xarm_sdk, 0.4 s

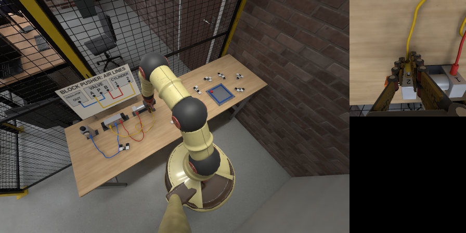R 638 -8 60, 18 0 -98, 5 100 1, 13. Base. Camera 33 155 1035, 38 -27 -88, -57 -82 0
arm.set_servo_cartesian([638.4, -8.5, 60.4, 179.2, 10.1, 177.0])
arm.set_gripper_position(86)
base.move(0.0, 0.0, 0.0)

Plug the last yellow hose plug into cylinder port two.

arm.set_servo_cartesian([647.0, -8.3, 58.1, 179.3, 10.1, 176.9])
arm.set_gripper_position(39)
